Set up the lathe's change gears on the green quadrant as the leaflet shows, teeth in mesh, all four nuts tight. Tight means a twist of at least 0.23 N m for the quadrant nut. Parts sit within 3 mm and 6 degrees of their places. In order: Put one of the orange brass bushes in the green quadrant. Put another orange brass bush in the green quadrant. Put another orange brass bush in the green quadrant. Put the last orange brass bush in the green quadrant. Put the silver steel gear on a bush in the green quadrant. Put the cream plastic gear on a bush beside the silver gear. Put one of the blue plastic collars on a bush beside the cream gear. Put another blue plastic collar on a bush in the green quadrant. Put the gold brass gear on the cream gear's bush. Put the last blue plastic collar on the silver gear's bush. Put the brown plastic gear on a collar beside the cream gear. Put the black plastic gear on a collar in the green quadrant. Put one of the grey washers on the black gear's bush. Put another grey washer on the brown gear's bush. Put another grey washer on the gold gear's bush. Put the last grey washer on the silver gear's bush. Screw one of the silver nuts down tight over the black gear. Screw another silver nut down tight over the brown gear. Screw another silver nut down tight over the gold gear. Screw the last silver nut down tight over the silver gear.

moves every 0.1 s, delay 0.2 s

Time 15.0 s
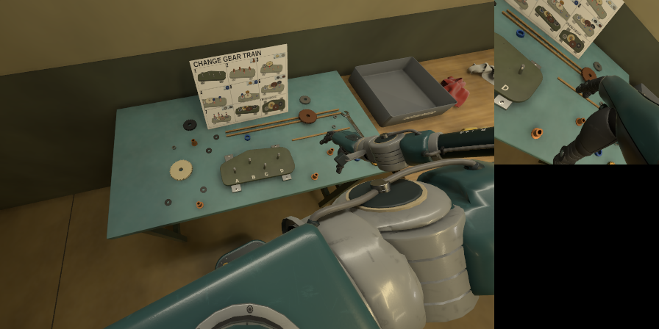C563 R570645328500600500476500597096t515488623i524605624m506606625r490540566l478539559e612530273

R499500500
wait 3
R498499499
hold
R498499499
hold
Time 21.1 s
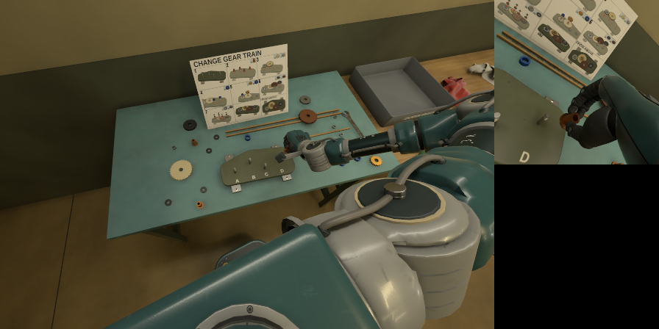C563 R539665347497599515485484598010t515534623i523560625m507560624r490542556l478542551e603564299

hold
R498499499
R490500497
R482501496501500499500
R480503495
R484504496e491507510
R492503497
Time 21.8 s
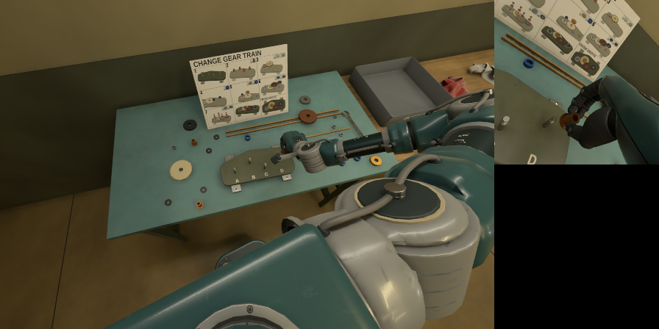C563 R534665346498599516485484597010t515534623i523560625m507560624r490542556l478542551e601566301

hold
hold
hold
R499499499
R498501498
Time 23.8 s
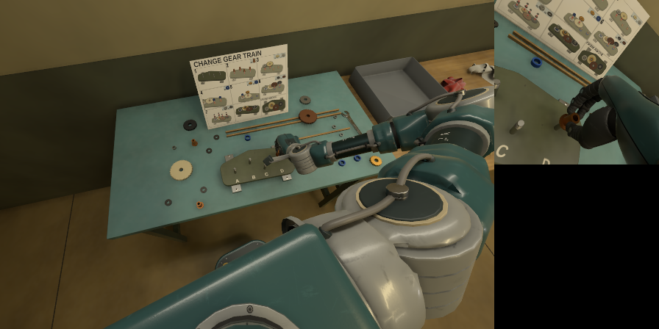C563 R531670346499599513485487598010t515534623i524559625m506559625r490543556l478542551e597571305

hold
R500500498
R500500498500500500500
R500500498
hold
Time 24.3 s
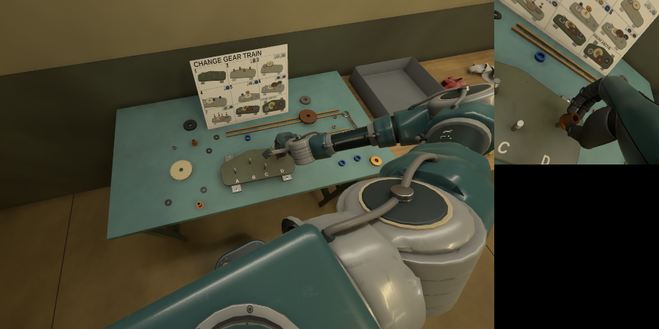C563 R531670347501600503485497599010t515534623i524559625m506559625r490543556l478542551e597569306

hold
R499504499501500498500
R498509499502499497500
R498513498
R499513498
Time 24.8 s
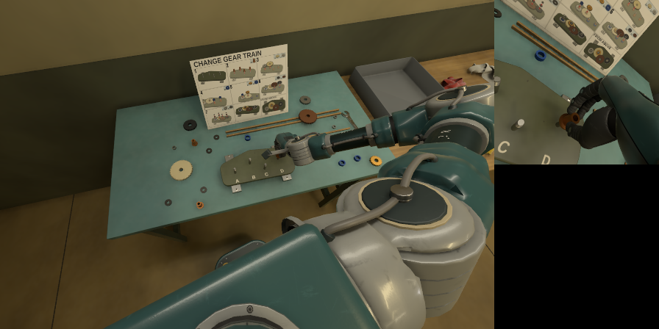C563 R531672347502600504485497599010t515534623i524559625m506559625r490543556l478542551e596570306

R500513499
R500512499
R500507499
hold
hold
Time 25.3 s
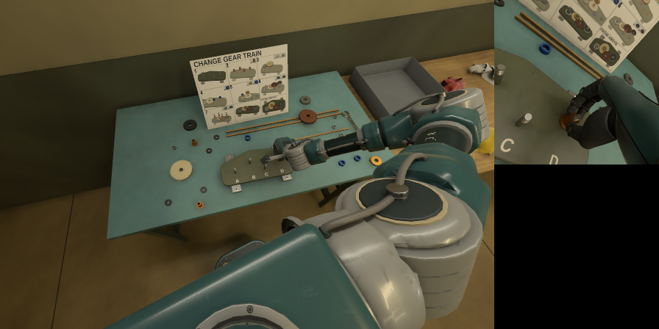C563 R531678347503600504484496599010t515534623i524559625m506559625r490543556l478542551e593574308

Rt500507498i499497499m500496498
Rt500502500i500499500m500499500
Rt500499500i500501500m500501500
Rt500499500i500501500m500501500
Rt500499500i500502500m500502500
Rt500498500i500503500m500503500
Rt500494500i500507500m500507500r500499501l500499501
Rt500492500i500508500m500508500r500499502
Rt500495500r500498506l501498505
Rt500497500r500499504l501499504
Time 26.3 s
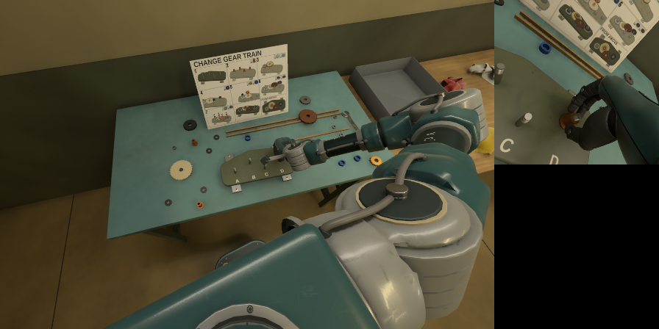C563 R531679347503600505484496599019t515530624i524564625m506564625r490543556l478541551e593575308

Rl501498503
Rr500498503l500500504
R499497499m501500500r500498503l500500504
R499490498r500499503
R497481497
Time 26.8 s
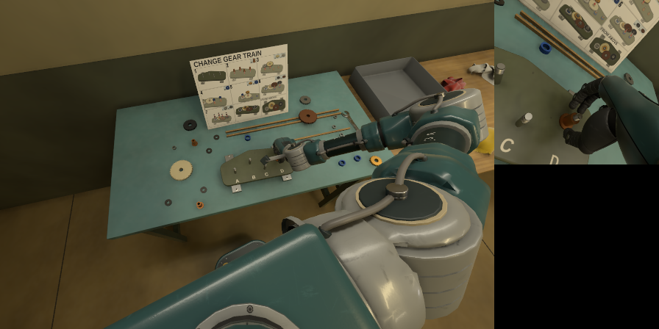C563 R531679347503600504484496599030t515524624i524569625m506570625r490540562l479539557e593575308

R488475491r500501501
R477474484r500501501
R465480476499499500500r500501501e490504509
R457489472r500500501e480514515
R452496471499498500500e473521518
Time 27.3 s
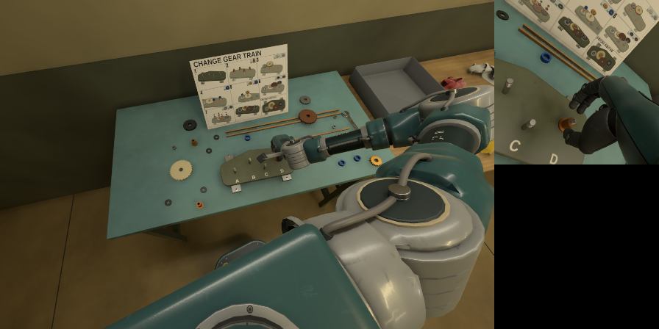C563 R527671344503600505484496599030t515524624i524569625m507570625r490540565l478539560e594572307

R451501471e468525518
R451503470499498501500e464527516
R452506469e461530513
R454508469499498500500e459530510
R454509469499498500500e457529507
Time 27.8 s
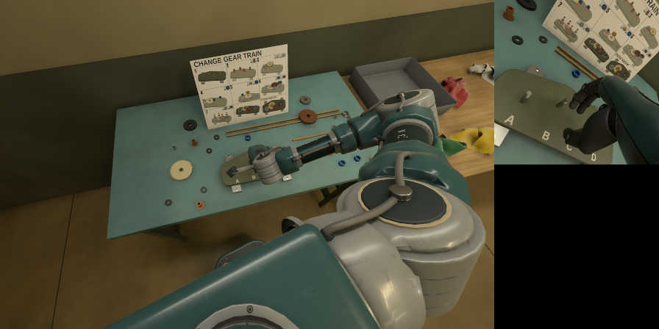C563 R505667331502600503482497598030t515524624i524569625m507570625r490540566l479539560e580583316

R454510469499498501500e456529503
R453510469e454529500
R453509469499498501500e453527497
R453509471e453524494
R454510472e453522490
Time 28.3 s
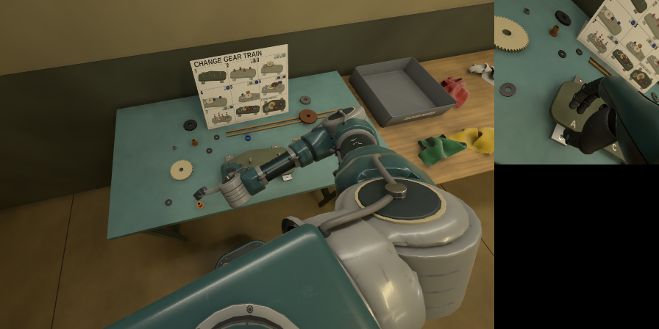C563 R481672315501600501479499598030t515524624i524569625m507570625r490540566l479539560e556599319

R456511474500499500500e455520487
R464514478e465517487
R475515483e476513489
R487510491500499501500
R496503496
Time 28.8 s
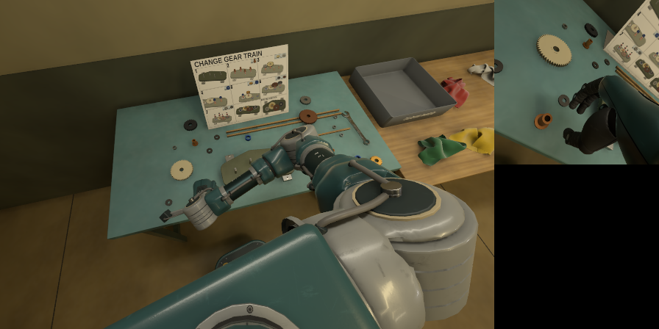C563 R456678300501600500477500597030t515524624i524569625m507570625r490540566l479539560e533611314

hold
hold
R495506497t500501500i499498500m500498500
R491511495499501500500t500507500i499492500m500492500
R492513495t500510500i500489500m500489500
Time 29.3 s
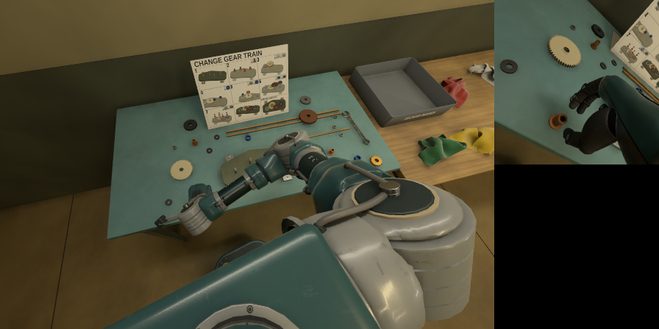C563 R453680298500600500476500597030t515524624i524569625m507570625r490540566l479539560e530612312

R495511497500500500500t500502500i500498500m499500500
Rt500504499i500499499m499498499r500500499l500500499
R500502498t501508498i499497499m500496499r500500497l501500497
Rt501511497i499494499m500493498
Rt501509497r500500497l501501497
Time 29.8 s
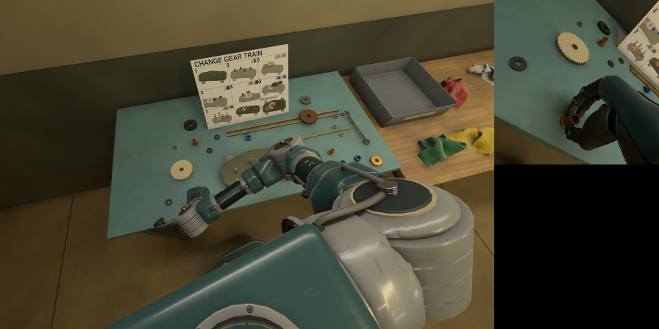C563 R450686297500600500476501597017t515531624i524562625m506563625r490540566l479539559e527615309

Rt500509498m500495498r500500497
Rr500500497l500500498
Ri500496499m500494498r500500497l500500498
Rt500509497i500495499r500500497l500500498
hold
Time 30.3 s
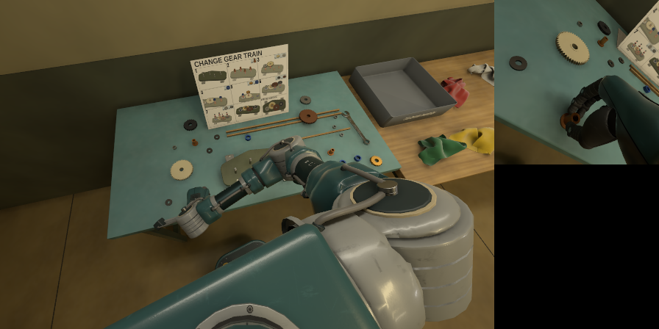C563 R450686297500600500476500597011t516534623i523560625m506561625r491540561l479540555e528615309

Rr499501498l500501498
R499499499
R499495499
R500488500t500510497r500502499l500501499
R505480502e505491509
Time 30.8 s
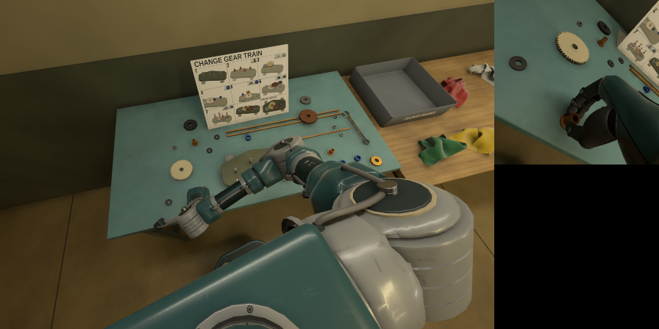C563 R450686297500600500476500597010t516534623i524559625m507560625r490540557l479541552e527615309

R511475505501500500500e511488513
R525475513e525485516
R538479519502500500500e540482517
R547484524503500501500e549478515
R549489524503500501500e552477510
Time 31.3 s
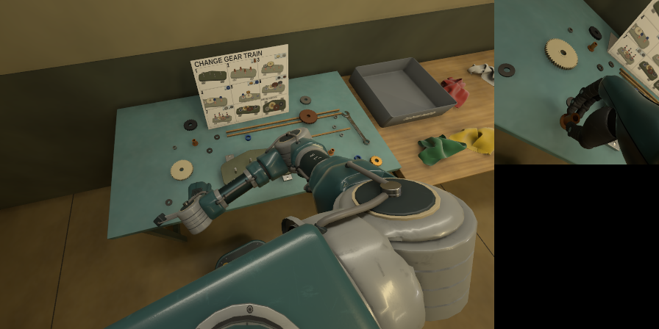C563 R456676300500600500476500597010t515534623i524558625m507561625r490542556l478542551e533610314

R549490525503500501500e553474507
R548490525503500500500e552472503
R548490526504500500500t502509497m499493497r500501499e552470499
R547491526504500501500e551468495
R547492525503500501500e549468490
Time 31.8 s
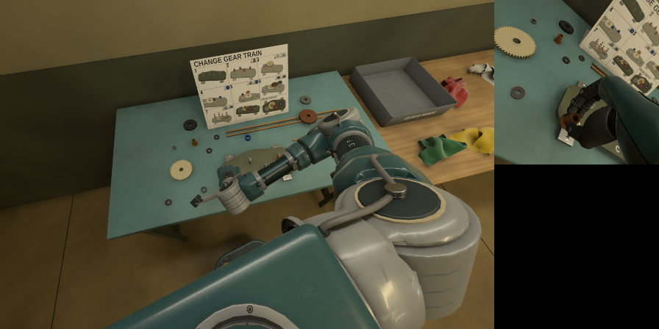C563 R478670312498600505476495597010t515534623i524558625m507561625r490542556l478542551e559598319

R546492523503500501500e547467487
R546491523503500501500
R544493521503500500500
R536499517502501500500
R526505512
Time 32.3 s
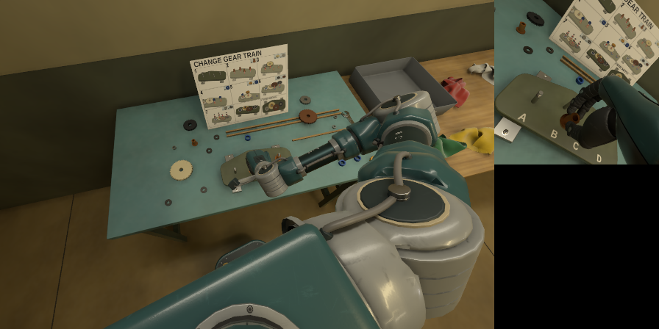C563 R505665327496599511476488596010t516535623i524559625m506560625r490543556l478542551e584581313

R513505506
hold
hold
hold
Rt500509497i498496498m500495498
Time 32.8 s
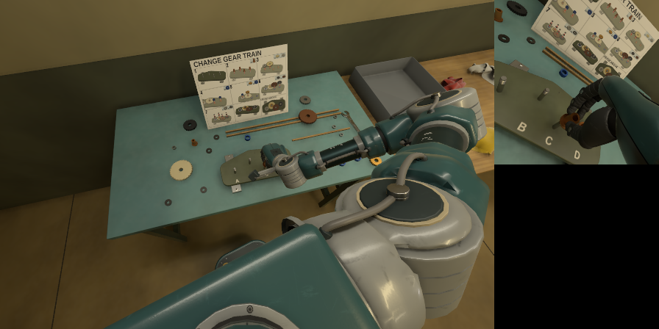C563 R516666333496599513477487596010t516535623i524559625m506560625r490543556l478542551e592575308

hold
R500501499501499501500
R500505500502499504500
R500506500502499504500
R500504499
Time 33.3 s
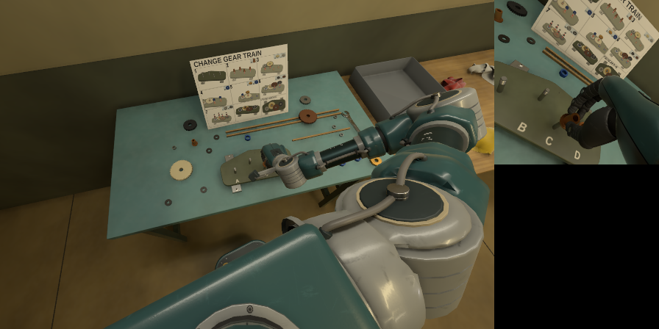C563 R516666333496599513477486596010t516534623i523559625m506560625r490543556l478542551e592575308

R499502499500500501500
R499502499
hold
R499500499
R499500499
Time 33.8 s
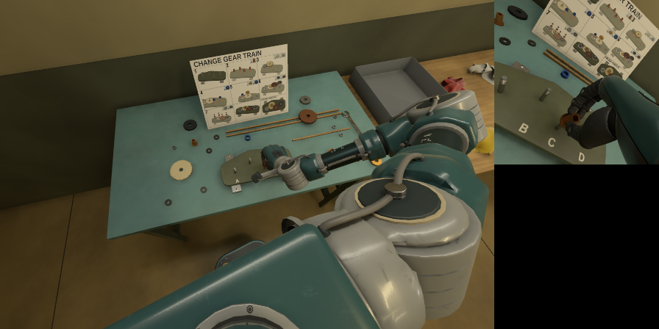C563 R516669333492599515477484596010t516534623i523559625m506560625r490543556l478542551e593576308

R499501500
R499501501t499509498
hold
R499500501498500499500
R499500502495500498500
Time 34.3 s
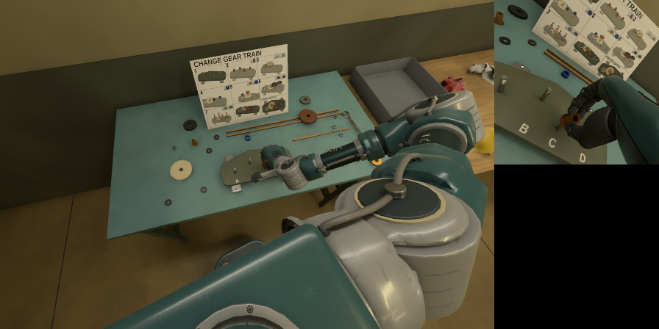C563 R516669334492599514477484596010t515534623i523559625m506560625r490543556l478542551e592576308

R499500503492500498500
R499500502491500498500
R499500501493500498500
R499501499
hold
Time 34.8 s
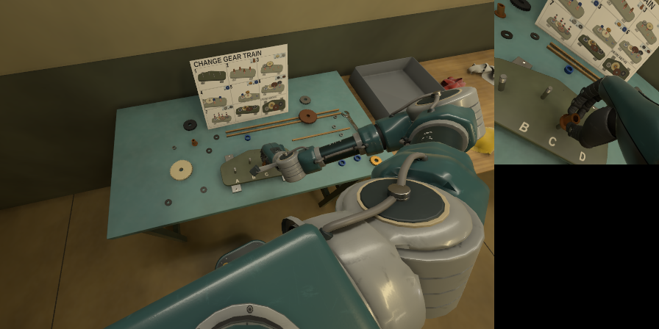C563 R516670335494600504476495597010t514534624i523559624m506560625r490543556l478542551e592574309

R500500497500500500500
hold
hold
hold
R498505499500500497500
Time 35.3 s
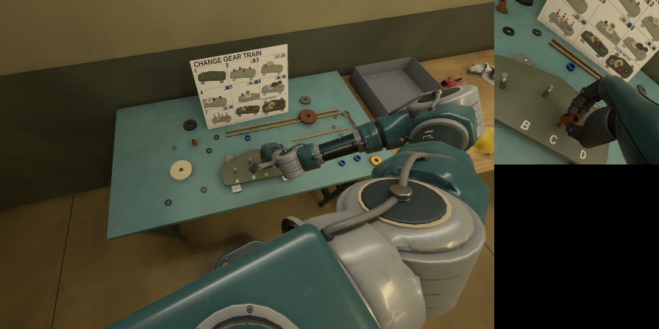C563 R516670334495600501476498597010t514534624i523559624m506560625r490543556l478542551e592574309

R497511500499500494500t501510497i500496499
R498514500499500495500
R499513499
R500513499
R499512499
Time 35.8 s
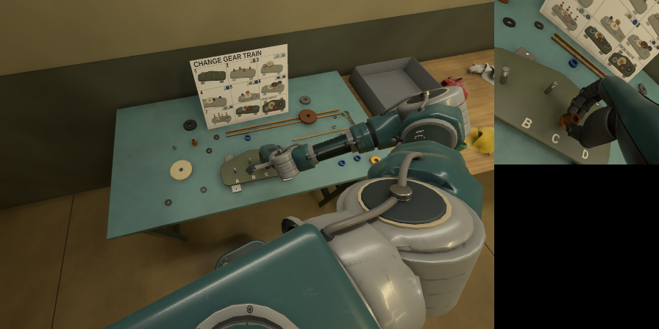C563 R516674335501600500476500597010t514534624i524558625m506560625r490543556l478542551e589577311

R499508499
hold
hold
R499499499
hold
